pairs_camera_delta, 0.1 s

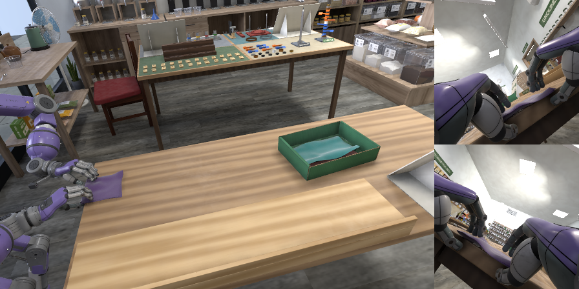R -464 192 932, 66 18 73, 47 -86 -21, 32, tips 16 24 124, 21 72 125, 4 70 125, -13 69 122. L -484 143 1006, 81 56 16, -55 65 52, 32, tips 16 -23 124, 21 -72 125, 4 -69 125, -12 -68 121. Base. Camera 658, -7 -82 -57

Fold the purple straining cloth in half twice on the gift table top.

R: position x=-1 y=-2 z=-2 rotation rx=+0.1 ry=+0.3 rz=-0.5 grip=-7 thumb thumb_x=+0 thumb_y=+3 thumb_z=-1 index index_x=+0 index_y=-3 index_z=+0 middle middle_x=+0 middle_y=-2 middle_z=+0 ring ring_x=+0 ring_y=-2 ring_z=+0 | L: position x=-2 y=-3 z=-3 rotation rx=+0.2 ry=+0.3 rz=-0.5 grip=-6 thumb thumb_x=+0 thumb_y=-4 thumb_z=-1 index index_x=+0 index_y=+2 index_z=+0 middle middle_x=+0 middle_y=+1 middle_z=+0 ring ring_x=+0 ring_y=+2 ring_z=+0 | base forward=+0 left=+0 turn_left=+0.0
